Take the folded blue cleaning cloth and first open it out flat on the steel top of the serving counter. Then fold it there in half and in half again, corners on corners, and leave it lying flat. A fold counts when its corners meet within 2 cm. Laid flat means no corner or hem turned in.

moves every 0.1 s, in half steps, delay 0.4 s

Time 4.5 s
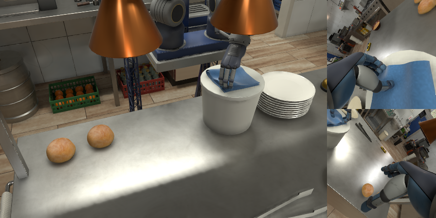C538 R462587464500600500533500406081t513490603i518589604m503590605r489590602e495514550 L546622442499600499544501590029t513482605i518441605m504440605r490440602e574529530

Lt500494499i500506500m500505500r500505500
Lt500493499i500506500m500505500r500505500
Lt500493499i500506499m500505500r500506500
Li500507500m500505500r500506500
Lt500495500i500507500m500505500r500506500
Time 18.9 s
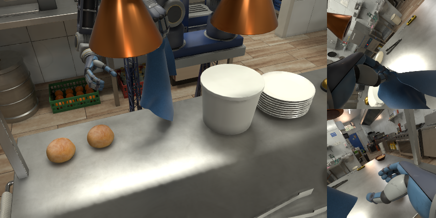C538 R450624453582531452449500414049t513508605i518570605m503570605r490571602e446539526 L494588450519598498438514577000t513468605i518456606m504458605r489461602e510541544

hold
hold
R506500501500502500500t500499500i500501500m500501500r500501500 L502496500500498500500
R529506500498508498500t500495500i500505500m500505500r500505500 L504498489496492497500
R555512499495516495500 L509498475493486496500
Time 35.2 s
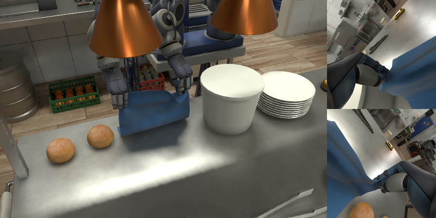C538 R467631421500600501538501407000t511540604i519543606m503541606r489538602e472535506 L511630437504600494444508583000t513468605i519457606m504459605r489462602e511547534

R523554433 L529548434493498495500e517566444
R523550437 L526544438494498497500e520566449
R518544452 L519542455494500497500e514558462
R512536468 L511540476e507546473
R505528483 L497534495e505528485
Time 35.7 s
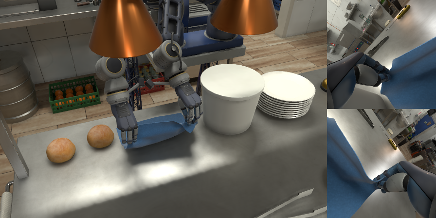C538 R474647402500600501538501407000t511540604i519543606m503541606r489538602e474552489 L518645419510599487443517581000t513468605i519457606m504459605r489462602e511564519

R501522494 L488530510502498500500e502518492
R500516500 L480526520504500503500e498508498
R500512502 L475520524506500503500e497502504
R502508502 L471514525507500505500e497498506
R502504502498500500500 L471512525507500505500e498498502
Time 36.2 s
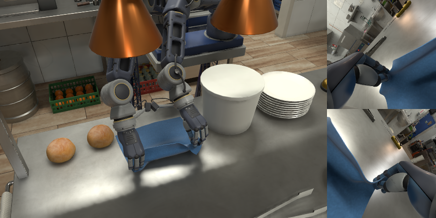C538 R478659390500600501538501407000t511540604i519543606m503541606r489538602e477566479 L520657409511598484443520580000t513468605i519456606m504459605r489462602e515577510

L478508520507500505500
R502500502 L489506512507500505500
L509502498507500505500
R502500500 L523500484505500505500
R502498498 L536498474503500505500
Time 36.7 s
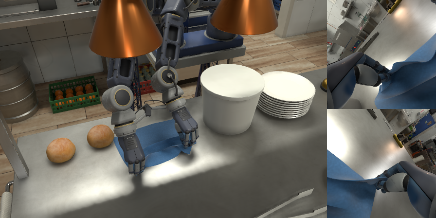C538 R478663390500600500538500407000t511540604i519542606m503541606r489538602e476569478 L513663415508599489443514581000t513468605i519456606m504459605r489462602e514577510

R502498498 L538500471506500503500
R505500497 L539498469506500503500
R506500491 L535498468
R508498481 L527498469504500503500
R509500473 L520500469504500503500i496527484
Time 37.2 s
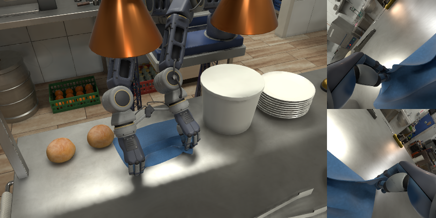C538 R478663389500600500538500407000t511540604i519542606m503541606r489538602e476569478 L516664413503600494442506581000t513467605i519456606m504459605r489462602e519578506

R512500468 L519500467504500503500
R510498469 L518500469
R508498481 L514498482
L505498497500500500500
hold
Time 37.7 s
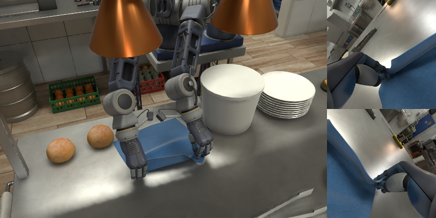C538 R480664385501600500538500407000t511540604i519542606m503541606r489538602e479573475 L524664404501600499442502581000t513468605i519456606m504459605r489462602e529584499

hold
hold
hold
hold
hold
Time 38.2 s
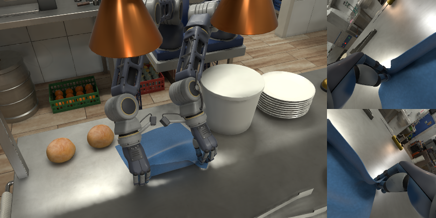C538 R482664381501600500538500407000t511540604i519542606m503541606r489538602e482577473 L526664399500600500442500581000t513467605i518456606m504459605r489462602e533590496

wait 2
R498502502 L504500503
R498506502t508536475i495475485m502486491r500500501 L504504503t506460474i496526485
Rt505521488i497488494m501497496r499509502 Lt503474487i498514493m500500497r499491502
R498504502t502491500i499511500m499515499r499519502 L504502501t500503499i499491500m499488500r498479502
R500504500t501472501i499524501m500527500r499529500 L504502499t500523500i499479500m500478500r499474501
R500502498t501466501i495528500m501524499r501521499 L504500499t500527500i500476499m500474500r500477499
R502498498t501468500i497521499m501517499r501511499 Li500480499m500481500r502488498
R502500498t501477498i498509499m501506499r501506499 L502498500t500510499i500488498m500491500r502493499
R504498499t500485497i499502499 L502498498t500502500i500497500
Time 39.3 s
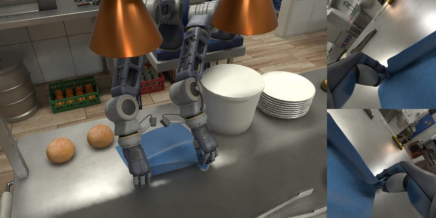C538 R482665380501600500538500407000t512540603i522543605m503546606r489546604e482578473 L526665399500600500442500581000t513466604i518454606m504454605r488453604e533591496

R503498496t500492498i500499500 L502498498
R503498496t500499499 L502496498m500501500
R502500498t500508502 L504496499i500501500
R502500498t500510502 L504498499
R503502496t500510502 L504502499
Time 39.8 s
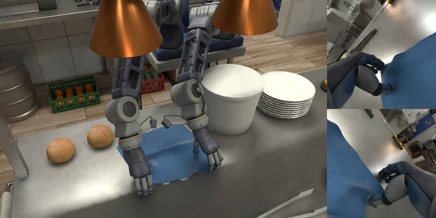C538 R482665379500600500538500407057t513501603i517570605m503570605r489569602e483579472 L527665398500600500442500581050t513492604i518429605m504430605r490431602e534593496

R503506496t500508501 L504502499
R502506498t500507500 L504502499
R504506499t500508500 L504502499
R505504497 L504502499m500499501
Rt500507500 L502502498
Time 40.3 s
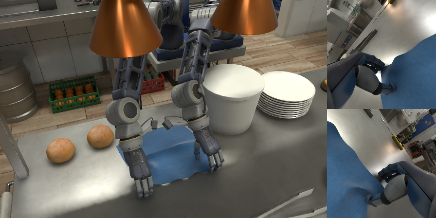C538 R483665378500600500538500407052t513505604i518569605m504570605r489570602e483581472 L528665397500600500442500581048t513491604i518430605m504431605r490430603e535595495

R502504498 L502502498m500498501
R505504497 L502502498t499499500
L504504501
R502504500t500503501 Lt499498500m500497501
Rt501502501 L502502502t500498500
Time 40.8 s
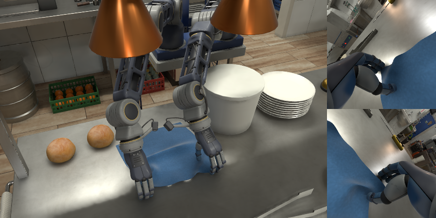C538 R483665377500600500538500407048t512509604i518569605m504570605r489570602e484583471 L529665396500600500442500581048t513492604i518430605m504432605r490430603e536597495

hold
Rt501501500 Lm499496501
R501502504
R501488504t501500500 L501488504
R499470504t501501500i500498500m500498500r500498500 L501468504t500498500i500502500m500500501r500502500
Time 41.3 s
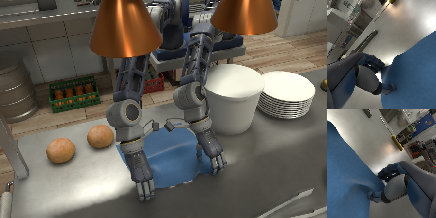C538 R484665375500600500537500407046t512511605i518569605m504570605r489570602e485584471 L529665395500600500442500581048t512491604i518430605m504431605r490430603e536599494

R496450509t500504500i500497500m500499500r500494500 L496446509t501491500i500505500m501504500r500506500
R493440517t500499500i500498500m500498500r500498500 L492438519t501481497i500511499m501508498
R489434526 L486432528t500501500i500501500m500502499r500500499
R485430536t500502500i500497500m500497500r500498500 L482430537500502500500t500503500i500501500m500504500r500501500
R479432547500498500500t500508499i500496500m500498500r500496500 L478432551500504500500
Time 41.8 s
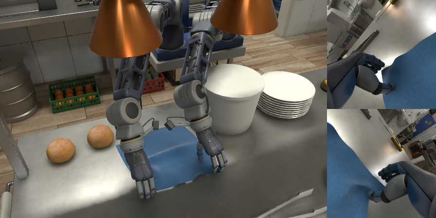C538 R484663376500600500538500407045t513512605i518569605m504569605r489570602e485582471 L529663395500600500442500581048t512490604i518431605m503428606r490430603e536596494

R472438558t500502500i500498500m500498500r500498500 L471438564500508500500
R466442567500496500500t500511498i500493499m500496499r500499500 L465442573500514500500
R463446574500494500500t500498500i500499500m500498500 L464446579502516500500
R460450578500494500500 L464448581502516500500
R463450576500494500500 L464450581500516500500
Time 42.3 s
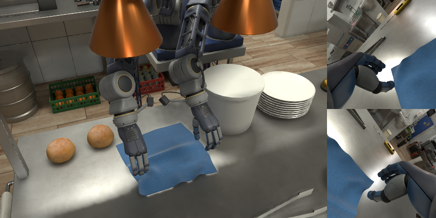C538 R480646383500600500538500408039t513514605i518565605m504566605r489565602e482564478 L525646403500600500443500582037t513485604i518436605m503435605r490435602e532573501

R475466552 L475466556500512498500
R489486522i500501500
hold
hold
hold
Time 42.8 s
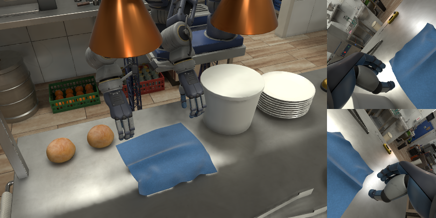C538 R470632402500600499542499409035t513516604i518563605m504564605r489564602e474546494 L515631423500600500456500590037t513485604i518436605m504436605r490436603e528549518

hold
R500534522t500501500i500499500r500496500 L489534516m500501500r500504500
R500570541t501512498i500494499m500497499e479510502 L477570532t500489498i500506499m500504499
R499584549502502500500t500504500i500496500m500495500e469516502 L470586537500502502500t500496500i500504500m500504500
R501580547t501513497i500493499m500496499e456522504 L473582533t501488498i500506499m500504499
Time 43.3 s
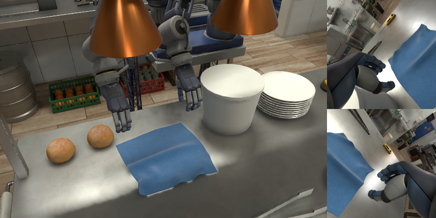C538 R468630405500600499543499410036t513515604i518564605m504564605r489564602e474544496 L514630426500600500457500590037t513485604i518436605m504436605r490436603e528547520

R500576541t499497501i500500501m500498501e451528501 L480578531500502500500t502476493i500514497m500508498
R500570531t500510498i500494499m500498500 L485572524t500495500i500503500m500502500
R501560516t499494502i500502501m500500501 L491560513t499509502i500496501m500498501
R500550508i500502500 L497550506
R503538505 L500538502i500495501
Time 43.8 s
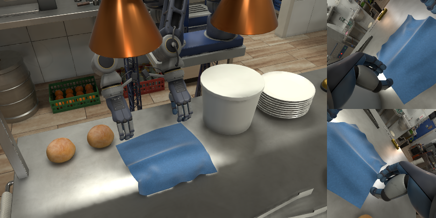C538 R468649415500600500542500409022t513524603i518558605m504560605r489560602e467547496 L507649433500600500458500591022t513476603i518442604m504441605r490439602e520553521

R502528502 L499528504
R500514502t500499500 L502514502
L502502502
hold
hold
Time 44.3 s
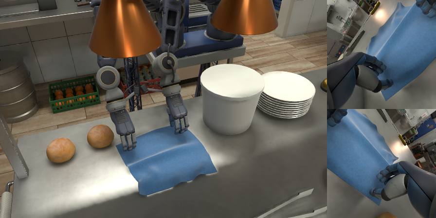C538 R468664418500600500542500409027t512520605i518559605m504560606r489560602e457556495 L506664435500600500459499591027t513480604i518441605m504441605r490439602e512562519

hold
R502500502 L502502502
R502502500 L502504502
R502504502500502500500 L500504502
R502504502 L502506502
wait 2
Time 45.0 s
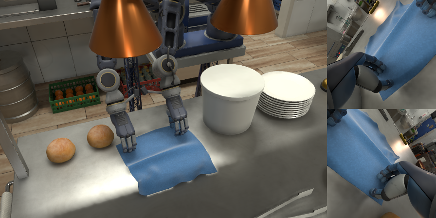C538 R468665418500600500542500409028t512519605i518560605m504560605r489560602e455558494 L506665435500600500459500591028t513481604i518440605m504440605r490439602e511564519

R502502502m499501500
Rt501500499
L501504504t501500501
Lm500498501
hold
Rt501501500r500496500
R500502502t501508499i500496499m500498500r500494500
Rt501514497i500492498m501496499 L502504502
